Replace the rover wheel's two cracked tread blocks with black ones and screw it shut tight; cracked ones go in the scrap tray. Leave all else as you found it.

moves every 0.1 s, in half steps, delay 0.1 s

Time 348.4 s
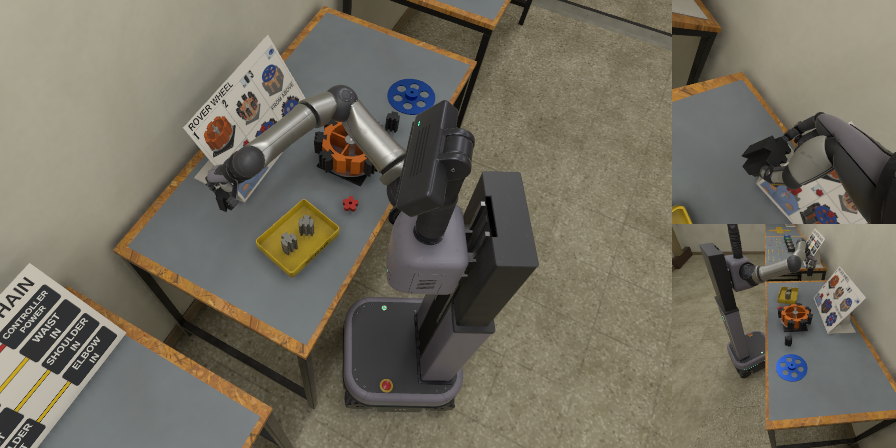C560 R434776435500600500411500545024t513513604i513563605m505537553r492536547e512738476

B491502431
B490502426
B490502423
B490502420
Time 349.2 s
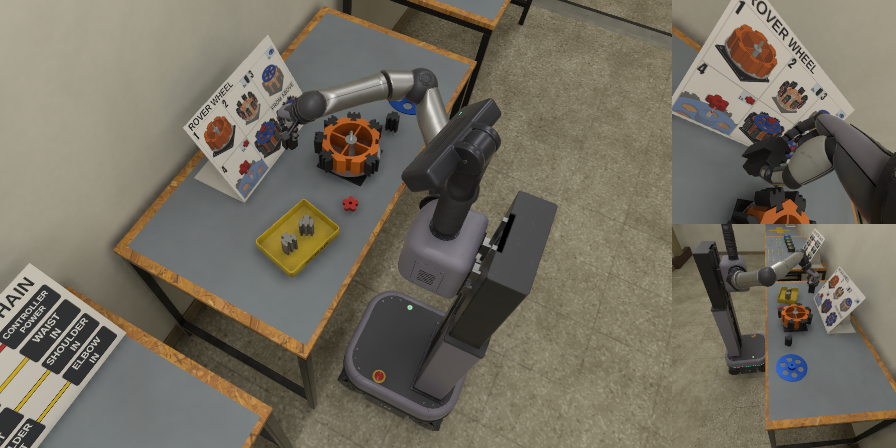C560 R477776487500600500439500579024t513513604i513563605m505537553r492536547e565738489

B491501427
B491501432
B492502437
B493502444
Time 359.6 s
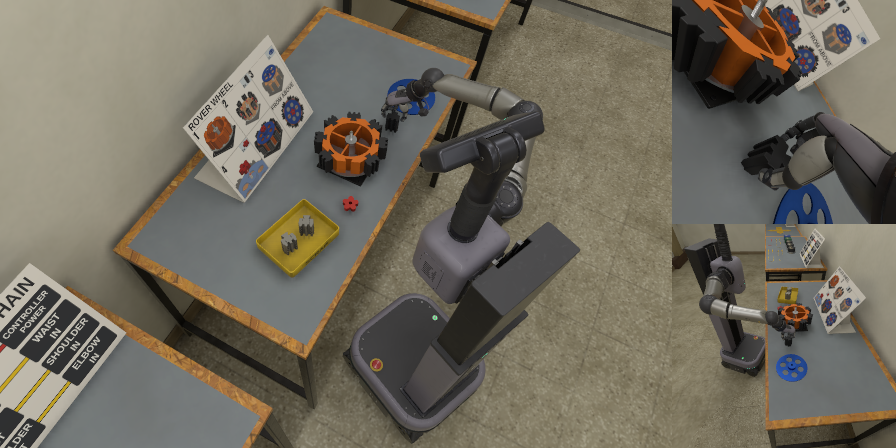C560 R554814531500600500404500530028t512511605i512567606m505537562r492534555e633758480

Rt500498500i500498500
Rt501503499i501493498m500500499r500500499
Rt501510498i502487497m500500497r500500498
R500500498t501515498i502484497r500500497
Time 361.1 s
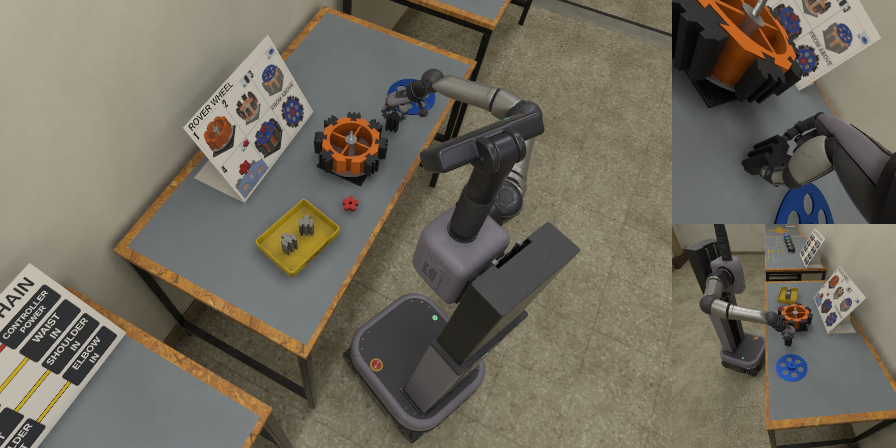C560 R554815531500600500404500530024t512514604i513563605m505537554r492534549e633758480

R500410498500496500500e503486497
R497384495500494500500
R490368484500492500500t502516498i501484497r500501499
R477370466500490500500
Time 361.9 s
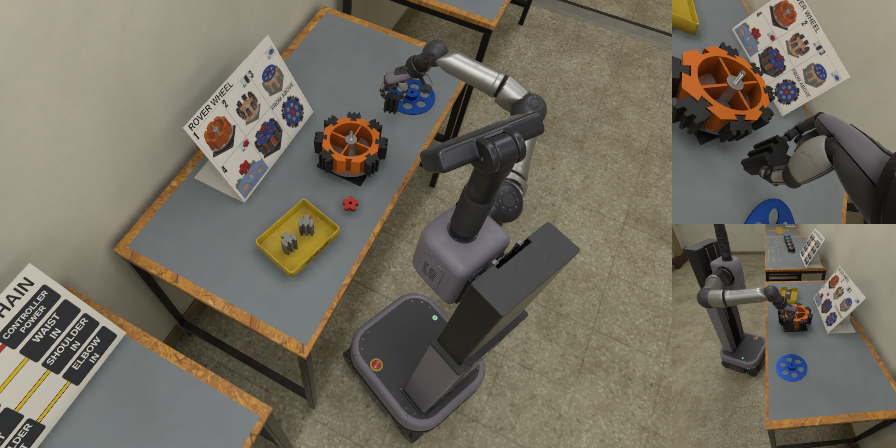C560 R549783523500600500403500523025t513513605i512563605m505538552r492536547e632749478

R420502383500492500500
R420508383500492500500
R420510381500492500500
R420510381500492500500
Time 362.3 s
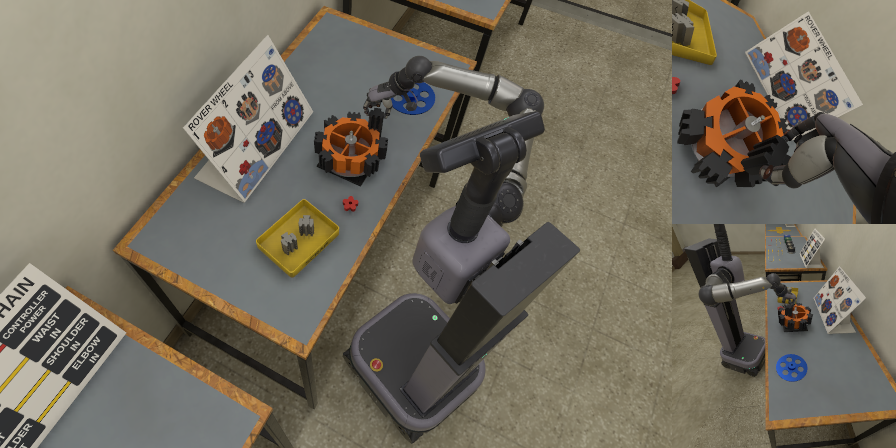C560 R535782503500600500402500518025t513513605i512563605m505538552r492536547e629746479

R420512383498492500500e440474508
R427514392498492500500e438480509
R442518413498492500500
R458518438
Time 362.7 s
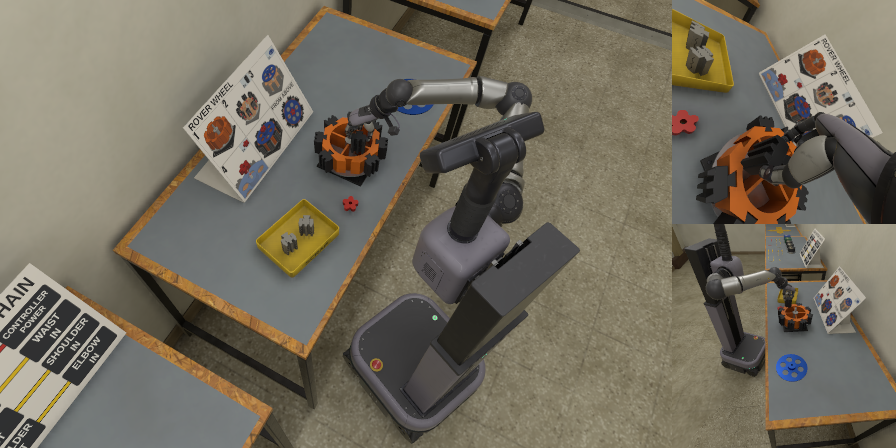C560 R522785483500600500401500514025t513513605i512563605m505538552r492536547e619742481

R477514464
R489508482
R496502493
R497500495
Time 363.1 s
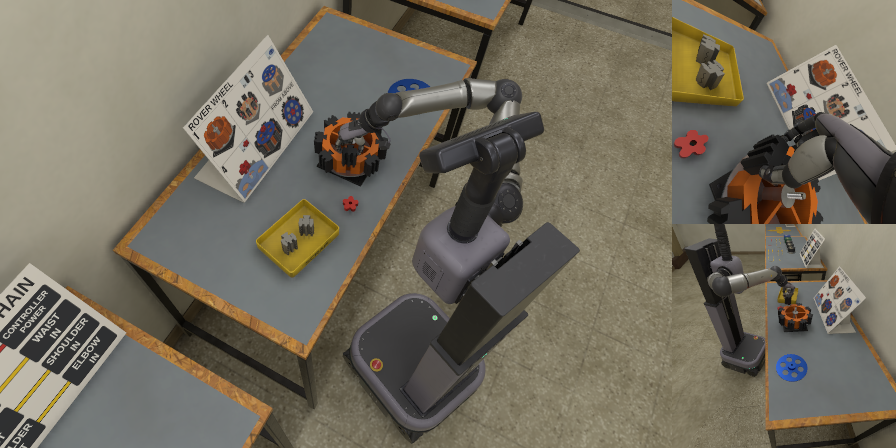C560 R516787475500600499401500511025t513513605i512563605m505538552r492536547e614740481

hold
hold
R500498498
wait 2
R500500498502498501500
R498504499502496501500
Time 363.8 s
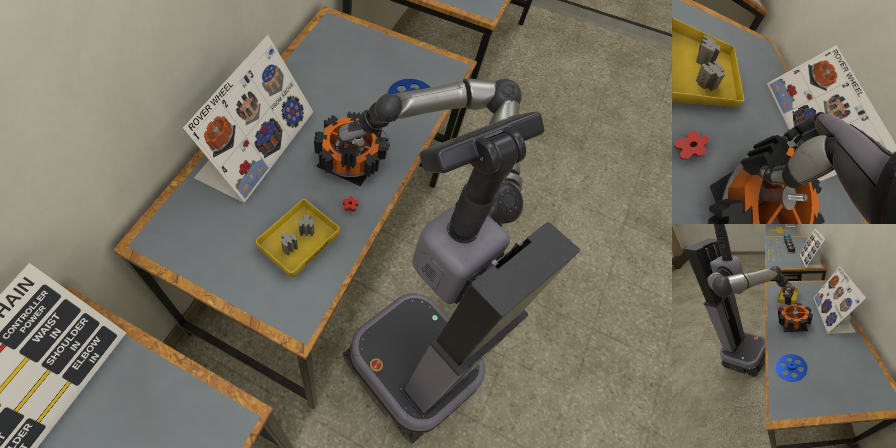C560 R516788475500600499401500511025t513513605i512563605m505538552r492536547e613740481

R498508499
R500510500
R500512498
R500514498
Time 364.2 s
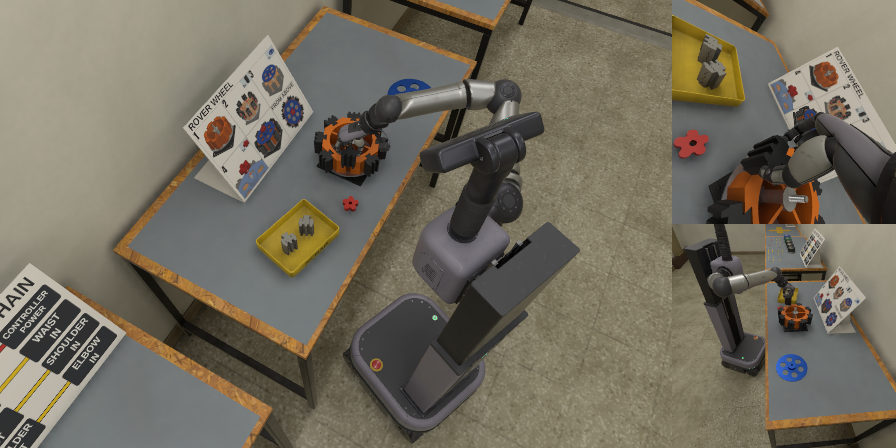C560 R516789475499600500400499510025t513513605i512563605m505538552r492536547e613741481

hold
R500506498
Rt500516497r500501500
hold
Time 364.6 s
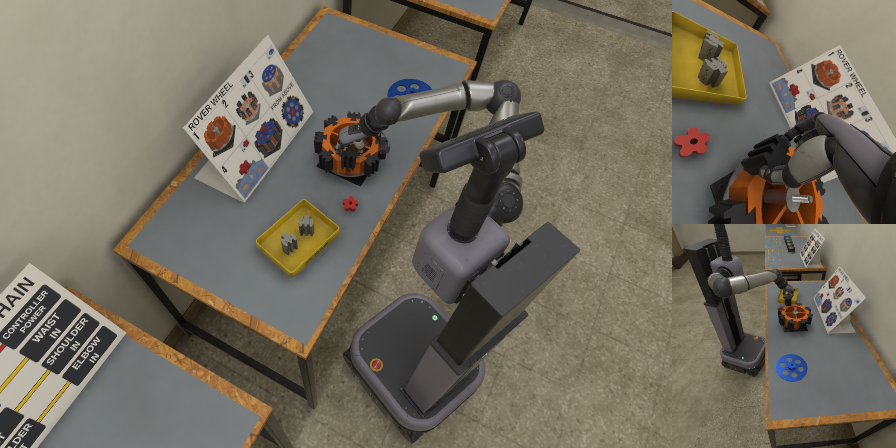C560 R516791475499600500400499509025t513513605i512563605m505538552r492536547e613741481

hold
R498512499
R498526499
R498540499
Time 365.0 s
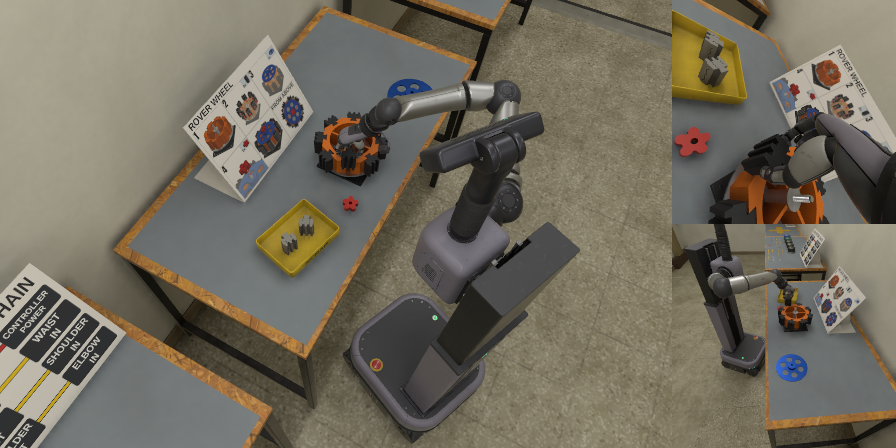C560 R516791475499600500400499510025t512513605i512563605m505538552r492536547e613741482

R498546499
R498548499
R498544499e491522506
R498536499
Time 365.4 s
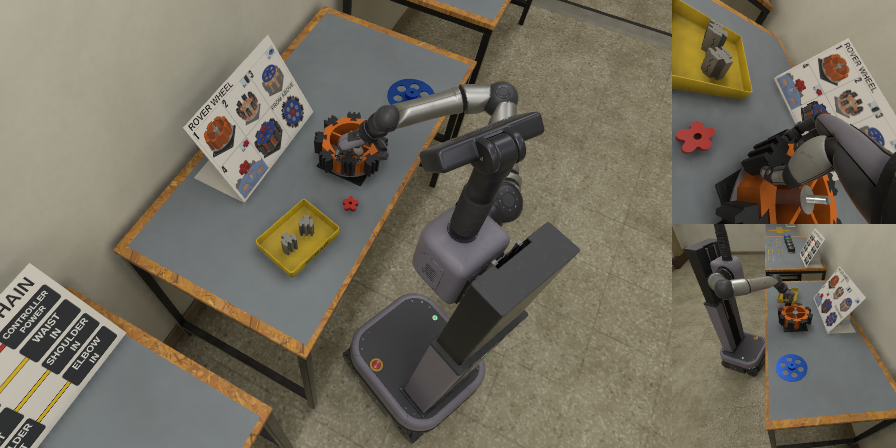C560 R516799476499600500400499510025t512513605i512563605m505538552r492536547e612743482

R500526498
R500514498
hold
hold
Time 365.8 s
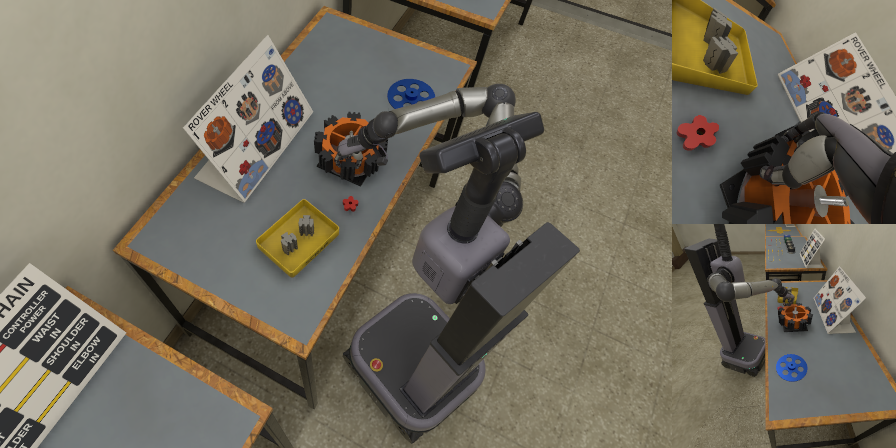C560 R516805476499600500400499510025t512513605i512563605m505538552r492536547e612746483

Rt501512498i502488498
R498498499t500504500i500496500
Rt500499500i500501500
Rt500498500i500502500
R500498498t500497500i500503500
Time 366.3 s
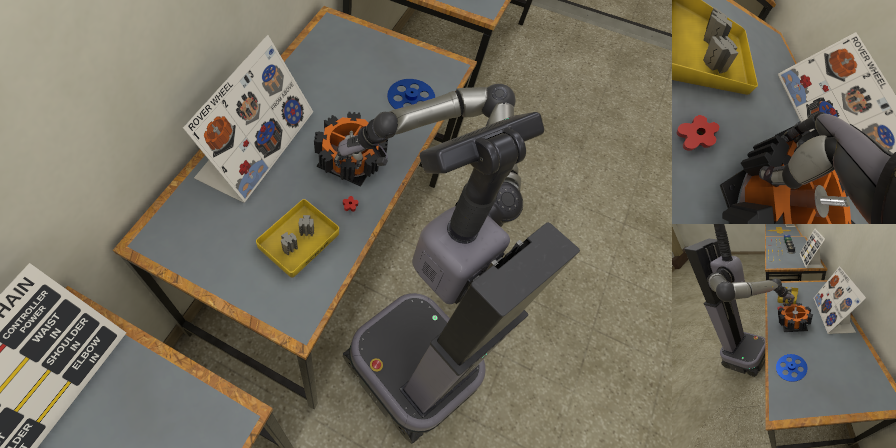C560 R516805476500600500400500510027t512512605i512565606m505538552r492536547e612746483

Rt500496500i500504500
Rt500489500i500511500m500499504r500498504
Rt500492500m500498506r500498505
Rm500499507r500498506
R500496498t500495500i500506500m500500505r500499505
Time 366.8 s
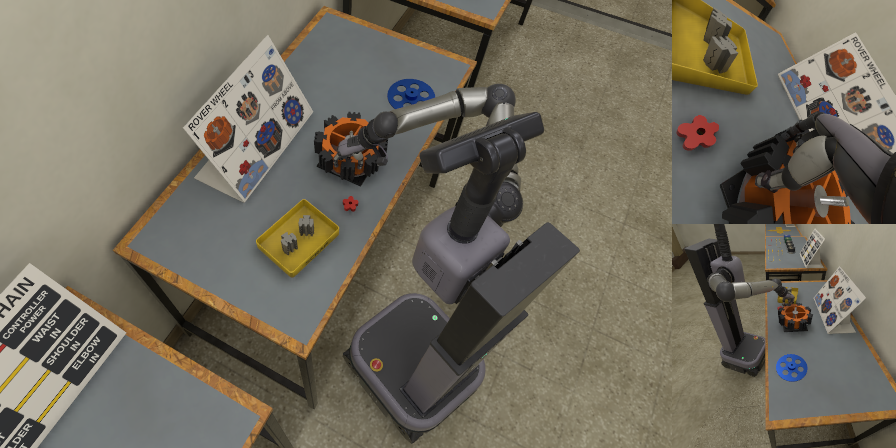C560 R516804476499600500400499510040t512503605i512575606m505537556r492535550e612746483

R500480498t500491499i500509499m500500504
R500460498500502500500i500508499
R508436498500508500500
R521420501500518500500
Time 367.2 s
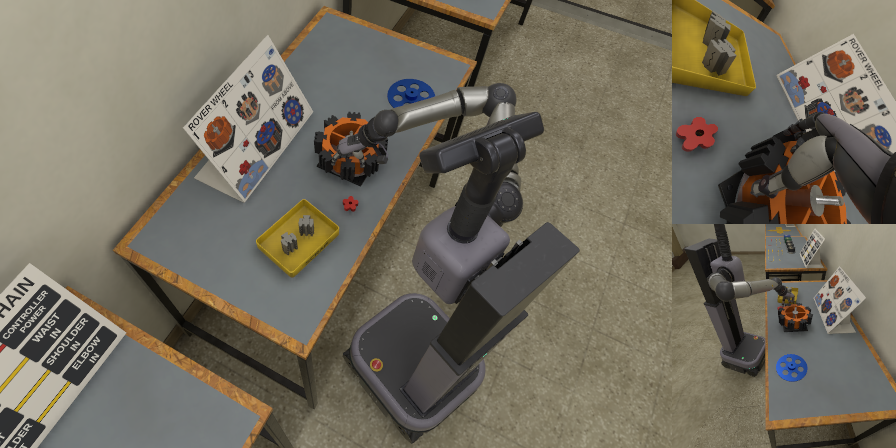C560 R516802476499600500400499510052t512495604i512584605m505536561r492534555e612745483

R544418518500528498500
R565428540500534498500e568490482
R579460563500536500500m500500501e578512483
R587492578500536500500e583528484
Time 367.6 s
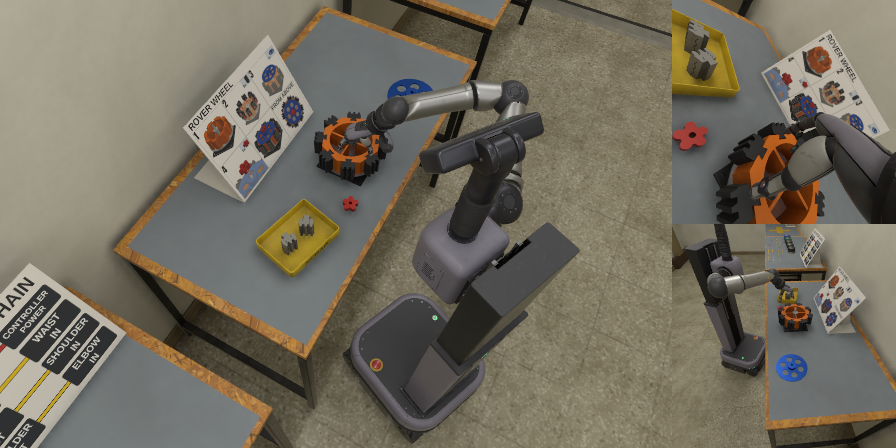C560 R522789479500600500403500524055t512493604i512586605m505536562r492534555e620740480

R589516586500538500500e578538483
R587528588500538498500
R583534589500538498500
R578536592500538498500
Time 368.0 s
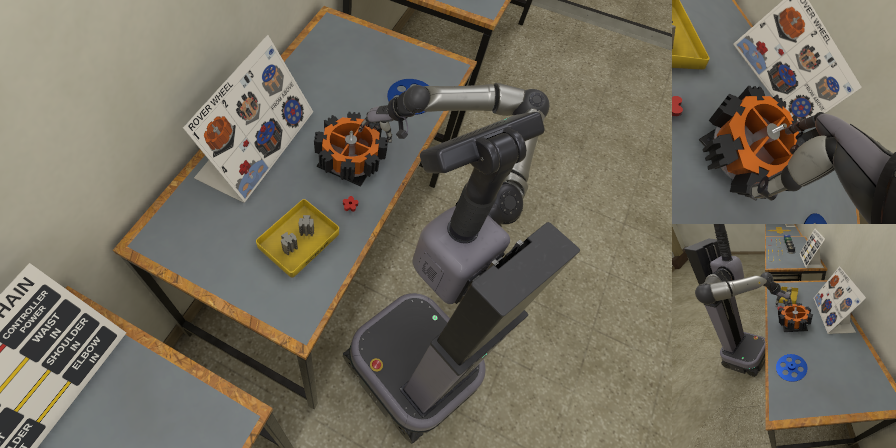C560 R537789493499600499411499545055t512493604i512586605m505536563r492534555e634746477

R575536597502538500500
R571536600502540500500
R568536603502540500500
R562536604500540498500
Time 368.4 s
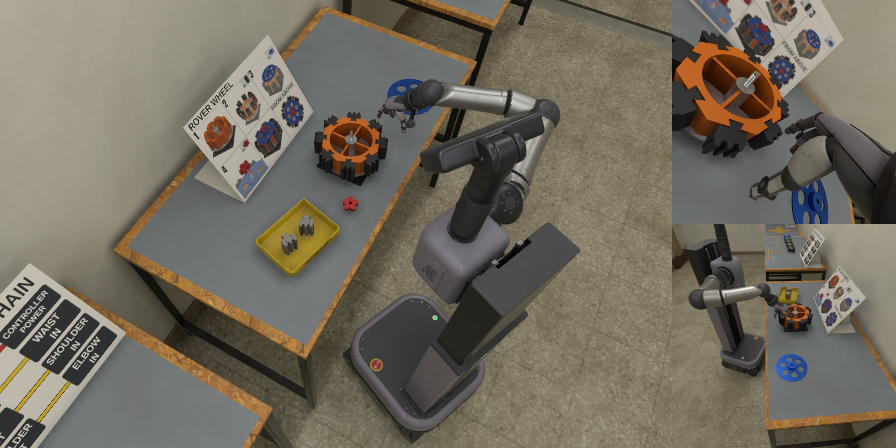C560 R551795510499600500423500564055t512493604i512586605m505536563r492534555e641752474

R559534607501538498500
R553534611502538500500
R550534611502538500500
R546534612502538500500e468506520
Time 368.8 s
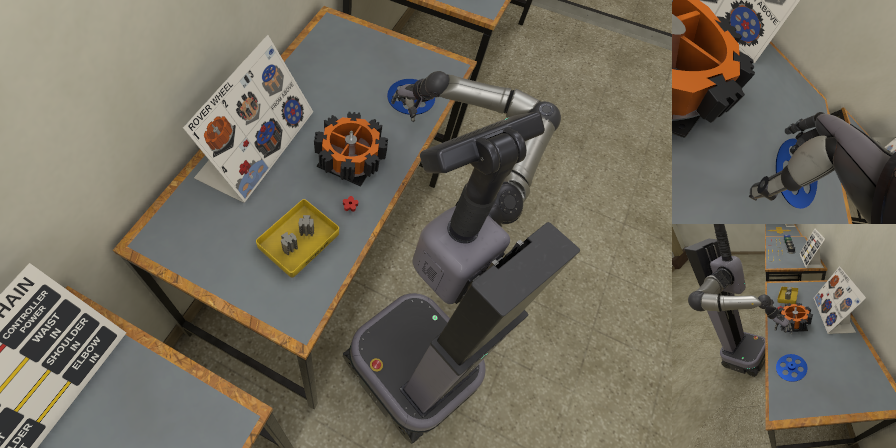C560 R561802529500600499441500581055t512493604i512586605m505536563r492534555e641753475

R542534615502538500500
R538534616502538500500
R535536613502536500500
R530536606502534500500
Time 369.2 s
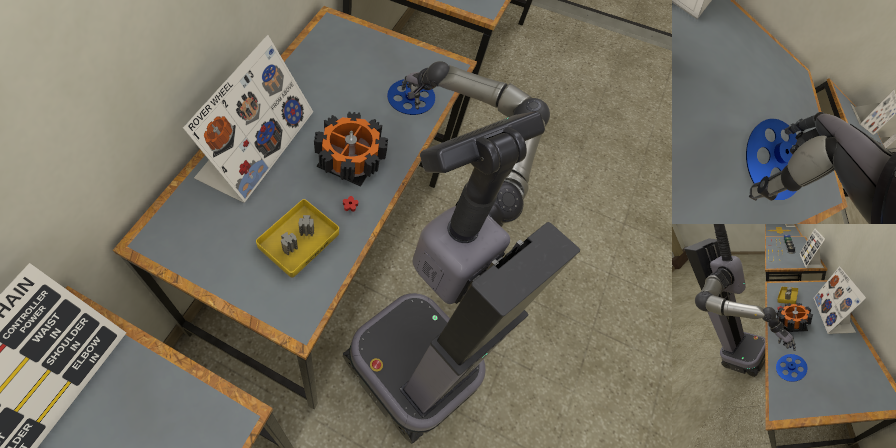C560 R569808550500600499461500592055t512493604i512586605m505536563r492534555e634754479

R522534583502528500500
R512528559502522500500
R505518530
R501506512
